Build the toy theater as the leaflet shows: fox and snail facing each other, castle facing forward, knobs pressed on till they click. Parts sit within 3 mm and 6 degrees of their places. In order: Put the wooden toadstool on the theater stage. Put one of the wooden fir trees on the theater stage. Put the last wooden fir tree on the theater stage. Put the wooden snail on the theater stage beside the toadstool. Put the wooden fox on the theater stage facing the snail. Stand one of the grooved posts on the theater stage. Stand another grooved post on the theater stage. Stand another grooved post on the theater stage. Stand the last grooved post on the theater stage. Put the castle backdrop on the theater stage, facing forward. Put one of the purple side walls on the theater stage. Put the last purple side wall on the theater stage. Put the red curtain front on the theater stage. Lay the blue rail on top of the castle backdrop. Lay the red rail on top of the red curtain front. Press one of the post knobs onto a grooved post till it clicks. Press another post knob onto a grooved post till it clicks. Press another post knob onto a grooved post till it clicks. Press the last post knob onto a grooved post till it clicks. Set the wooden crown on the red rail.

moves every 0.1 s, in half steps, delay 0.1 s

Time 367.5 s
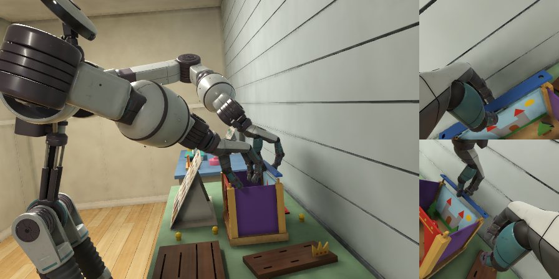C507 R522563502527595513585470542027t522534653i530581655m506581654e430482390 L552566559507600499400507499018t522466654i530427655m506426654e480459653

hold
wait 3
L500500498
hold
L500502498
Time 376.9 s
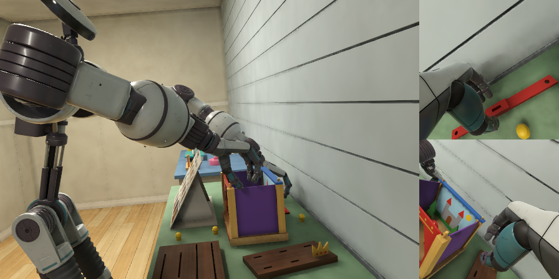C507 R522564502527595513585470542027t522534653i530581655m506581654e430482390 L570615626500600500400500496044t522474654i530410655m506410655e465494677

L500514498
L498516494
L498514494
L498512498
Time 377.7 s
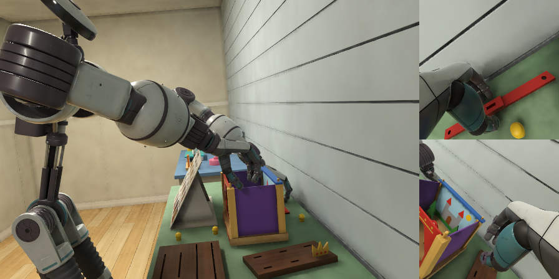C507 R522563502527595513585470542027t522534653i530581655m506581654e430482390 L570619625500600500400500496044t522474654i530410655m506410655e465497676

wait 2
Lt500495500i500504500m500504500
Lt500494500i500505500m500506500
Lt500494500i500505500
Lt500495500i500505500m500506500
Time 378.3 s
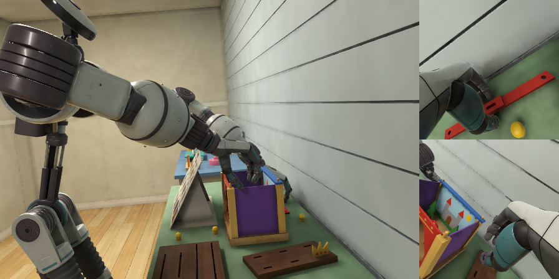C507 R522564502527595513585470542027t522534653i530581655m506581654e430482390 L570619625500600500400500496037t522471654i530413655m506413655e465497676

Lt500495500i500505500m500506500
Lt500495500i500505500m500506500
Lt500495500i500506500m500506500
Lt499495500i500506500m500506500
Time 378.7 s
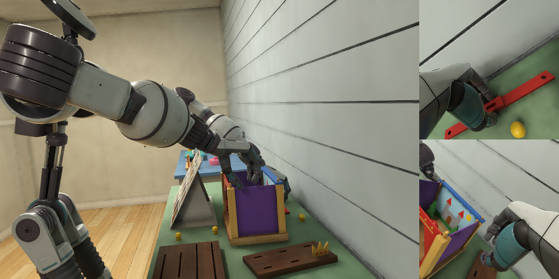C507 R522563502527595513585470542027t522534653i530581655m506581654e430482390 L570619625500600500400500496024t522465654i530419655m506420655e465497676

Lt499500500i500506500m500501500
Lt500493498i500503499m500502499
Lt501486496i500506498m500504498
Lt502480494i500509496m500506497
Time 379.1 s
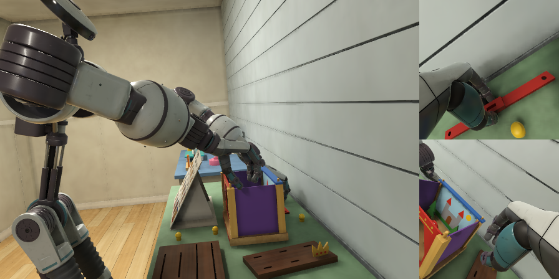C507 R522563502527595513585470542027t522534653i530581655m506581654e430482390 L570619625500600500400500496021t522465654i530423655m506423655e465497676

hold
Li499511496m501507497
hold
hold
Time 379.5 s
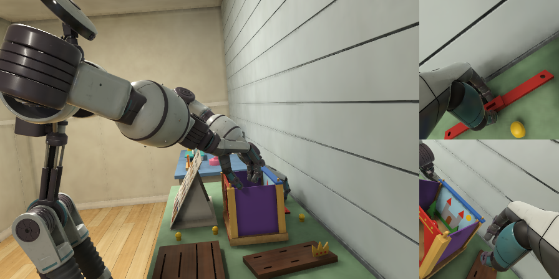C507 R522564502527595513585470542027t522534653i530581655m506581654e430482390 L570619625500600500400500496019t522462653i530423654m506423655e465497676

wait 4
L500492500
L500484502
L500472506
L498466508
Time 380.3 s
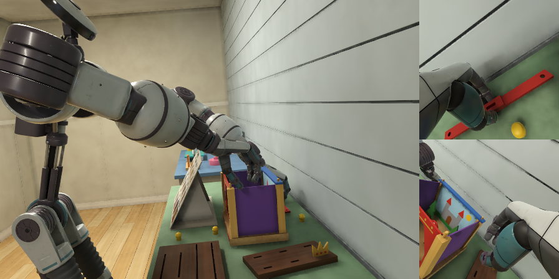C507 R522564502527595513585470542027t522534653i530581655m506581654e430482390 L570618625501600500400501496019t522462653i529423654m506423655e465496676

L496456510
L494450510500502502500e492460518
L492450512
L494458510500504500500
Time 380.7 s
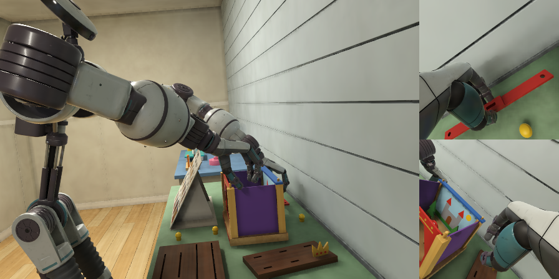C507 R522563502527595513585470542027t522534653i530581655m506581654e430482390 L569609627500600500400500497019t522462653i529423654m506423655e463490680

L496474506500502500500
hold
hold
hold
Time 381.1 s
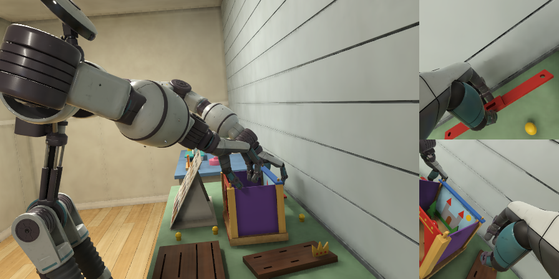C507 R522563502527595513585470542027t522534653i530581655m506581654e430482390 L568603628500600500400500498019t522462653i529423654m506423655e462486682

hold
L500476498
L500450494
L502424494e492450510
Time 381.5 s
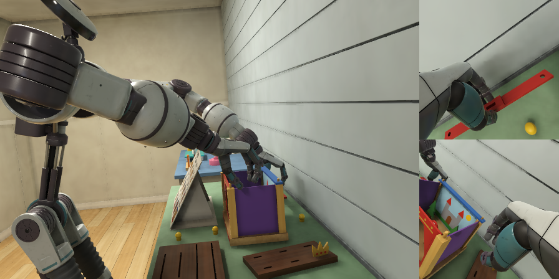C507 R522564502527595513585470542027t522534653i530581655m506581654e430482390 L568603628500600500400500498019t522462653i529423654m506423655e462486683

L500418494
L500408494
L500404492
L500398492e486440510
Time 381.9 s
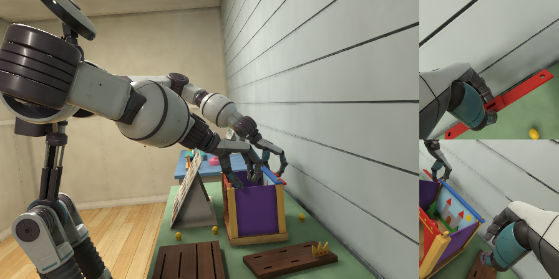C507 R522563502527595513585470542027t522534653i530581655m506581654e430482390 L568586627501600500400501498019t522462653i529423654m506423655e459476685

L496396490
L487402478502502500500
L479416464
L467438445
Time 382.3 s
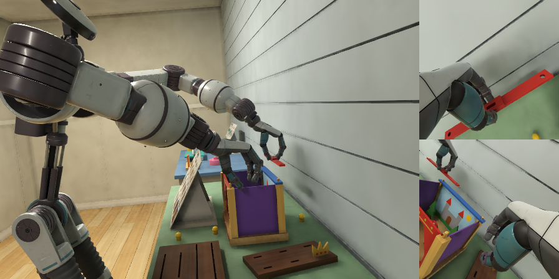C507 R522563502527595513585470542027t522534653i530581655m506581654e430482390 L567566625501600501400501498019t522462653i529423654m506423655e456465688

L456462427e504472492
L446484415
L444492411500500502500
L442492411
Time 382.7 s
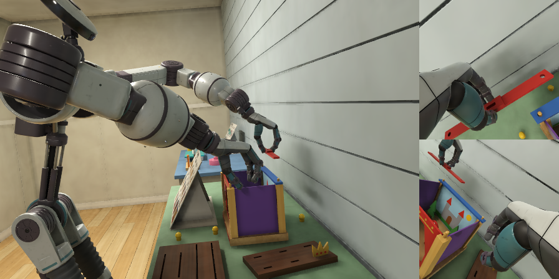C507 R522564502527595513585470542027t522534653i530581655m506581654e430482390 L559557611501600501400501499019t522462653i529423654m506423655e456460687

L440492413
L438494415e523490473
L440498415
L438500417
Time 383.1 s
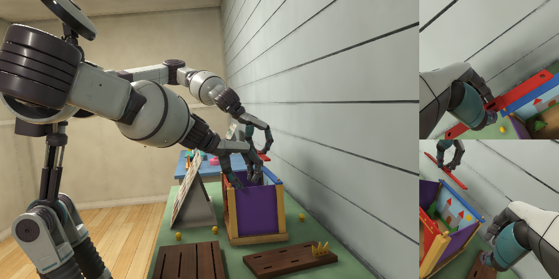C507 R522563502527595513585470542027t522534653i530581655m506581654e430482390 L547556594501600501400501499019t522462653i529423654m506423655e460459683

L436500421
L434500424e527494463
L432502426
L434500430
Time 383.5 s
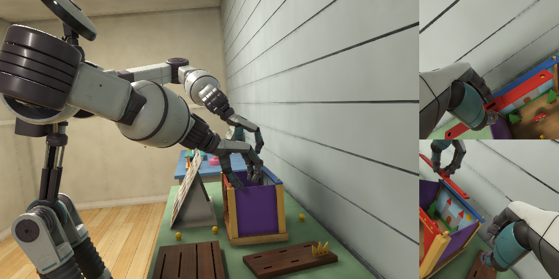C507 R522564502527595513585470542027t522534653i530581655m506581654e430482389 L534556578501600501400501499019t522462653i529423654m506423655e465458677

L436500435
L441498445
L443498453
L449502461e517496470
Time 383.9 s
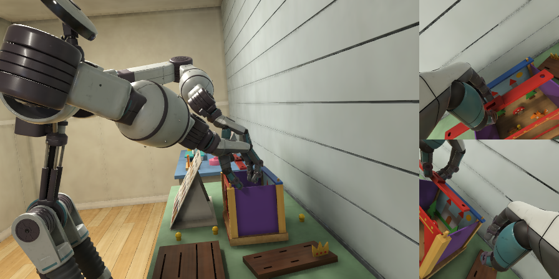C507 R522564502527595513585470542027t522534653i530581655m506581654e430482390 L521555565501600501400501499019t522462653i529423654m506423655e470458669

L457506467
L469516477
L480528486
L490528494
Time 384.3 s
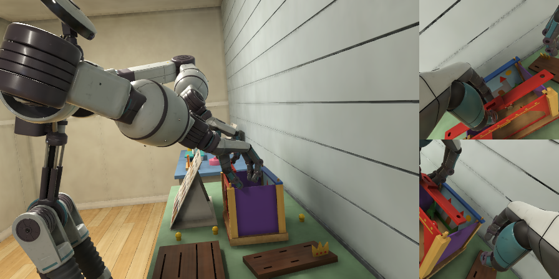C507 R522563502527595513585470542027t522534653i530581655m506581654e430481390 L512557558501600501400501499019t522462653i529423654m506423655e473458664

L496522500t500483495
hold
hold
hold
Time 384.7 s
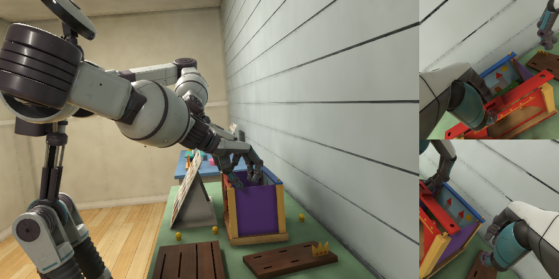C507 R522564502527595513585470542027t522534653i530581655m506581654e430481390 L511561558500600501400500499019t522462653i529423654m506423655e475462663

hold
hold
L500504500
L500508502
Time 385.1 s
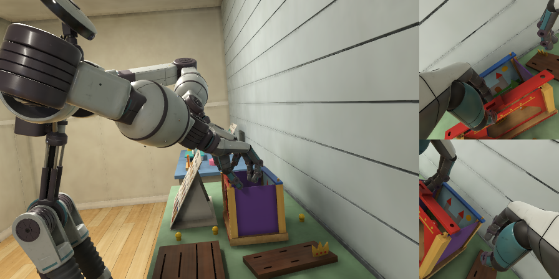C507 R522564502527595513585470542027t522534653i530581655m506581654e430481390 L510561557500600501400500499019t522462653i529423654m506423655e475461663

L498510502500498498500
L498508502
L498508500500500498500
L500508502500500498500
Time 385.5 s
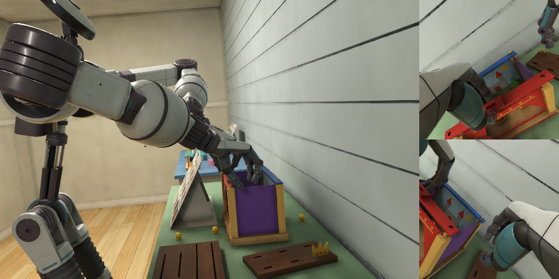C507 R522564502527595513585470542027t522534653i530581655m506581654e430481390 L510563558501600501400501498019t522462653i529423654m506423655e475463663

L498508502
L498506502500500498500
hold
hold
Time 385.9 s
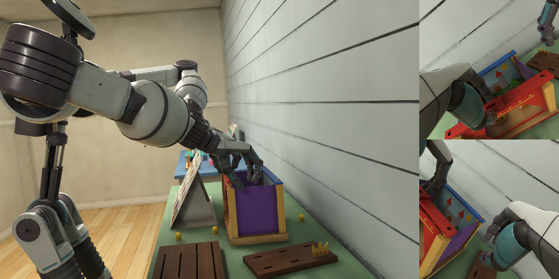C507 R522563502527595513585470542027t522534653i530581655m506581654e430481390 L510564558503600501400503498019t522462653i529423654m506423655e475464663

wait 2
L500502500
hold
L500504500
L500504500
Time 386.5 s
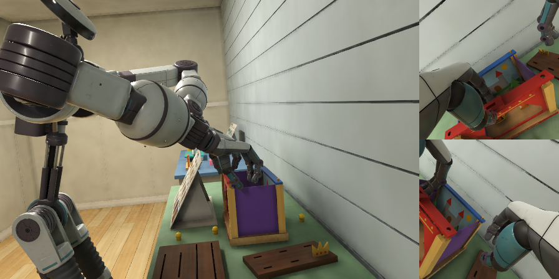C507 R522564502527595513585470542027t522534653i530581655m506581654e430481390 L510565558503600501400503498019t522462653i529423654m506423655e475464663

L500506500
L500506500
L500506500
hold
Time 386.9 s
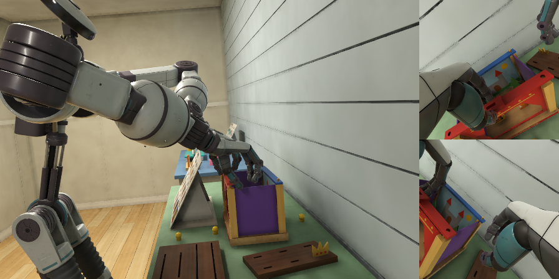C507 R522564502527595513585470542027t522534653i530581655m506581654e430481390 L510566558503600501400503498019t522462653i529423654m506423655e475465663

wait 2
L500502500
L502504500
L502506500
L500508500
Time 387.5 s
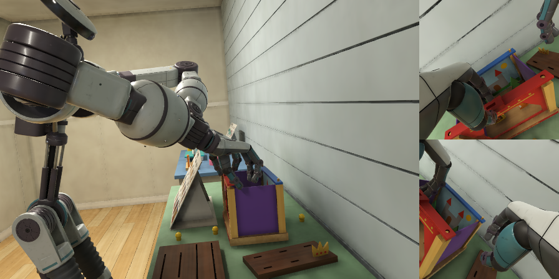C507 R522563502527595513585470542027t522534653i530581655m506581654e430481390 L510567558503600501400503498019t522462653i529423654m506423655e475466663

L498508500
L500508500
L502506500
L500506500
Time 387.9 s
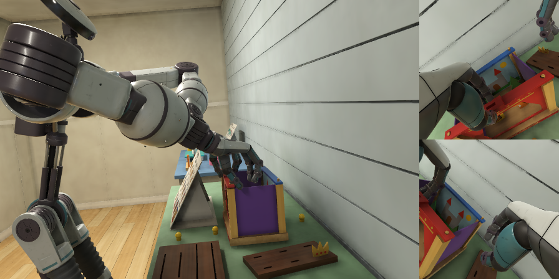C507 R522564502527595513585470542027t522534653i530581655m506581654e430481390 L510568558503600501400503498019t522462653i529423654m506423655e475467663

L500506500
hold
L500504500
hold
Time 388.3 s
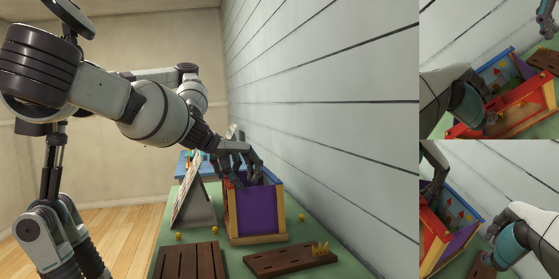C507 R522564502527595513585470542027t522534653i530581655m506581654e430481390 L510569558503600501400503498019t522462653i529423654m506423655e476468663

L498504500
L500504500t502483495i501511497m500508497
L500500500
hold
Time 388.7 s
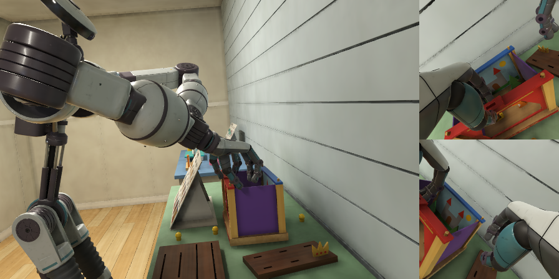C507 R522563502527595513585470542027t522534653i530581655m506581654e430481390 L510570558503600501400503498019t522462653i530423654m506423655e476468663

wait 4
Lt501484496m500507498
Lt500492498i500505499m500503499
Lt500500499i500499500m500500499
Lt500501500m500499500
Li500499500m500499500
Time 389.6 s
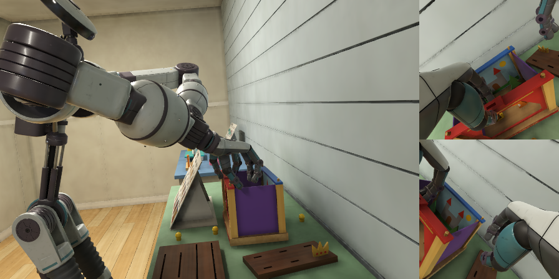C507 R522563502527595513585470542027t522534653i530581655m506581654e430481390 L510569558503600501400503498021t522463653i531422655m506422655e476468663

Lt500501500i500499500m500499500
Li500498500m500498500
Lt500505500i500495500m500494500
Lt500508500i500492500m500491500
Lt500506500
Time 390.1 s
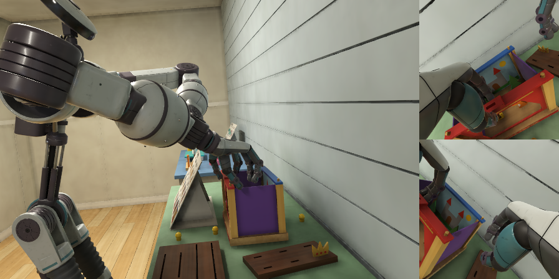C507 R522563502527595513585470542027t522534653i530581655m506581654e430481390 L510570558503600501400503498029t522467653i531418655m505417655e476468663

Li499496500
Lm500499500
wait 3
L500494500
L500482502
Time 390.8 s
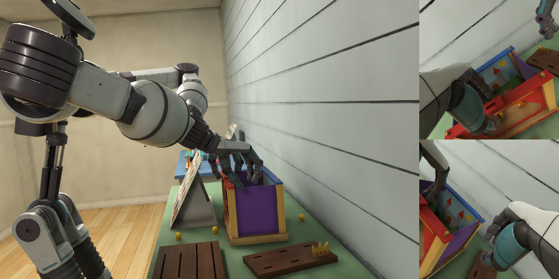C507 R522563502527595513585470542027t522534653i530581655m506581654e430481390 L510570558503600501400503498039t522472653i530412655m505412655e476468663

L500468504
L500456506
L506450516
L517448534500502500500
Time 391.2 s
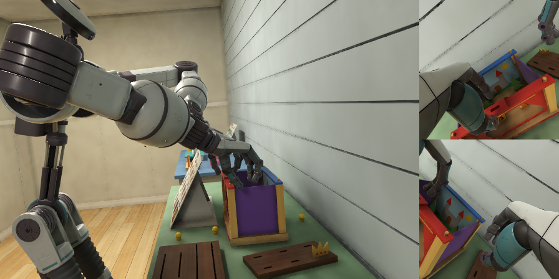C507 R522563502527595513585470542027t522534653i530581655m506581654e430481390 L510564559503600501400503498039t522472653i530412655m505412655e474464664

L531460555500506502500
L542478577500508502500e446478569
L550492587500510502500
L552496589498510502500
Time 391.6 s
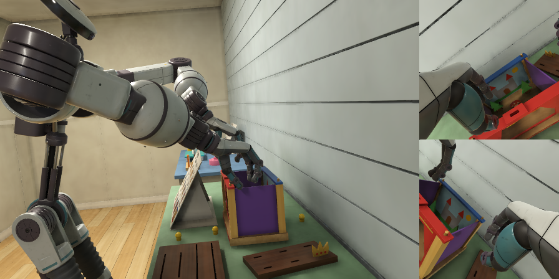C507 R522564502527595513585469542027t522534653i530581655m506581654e430481390 L516556569502600501400502501039t522472653i530412655m505412655e467459674

L554500585498510502500
L554500583498510500500e451496549
L554502581500510500500
L554506581500510500500
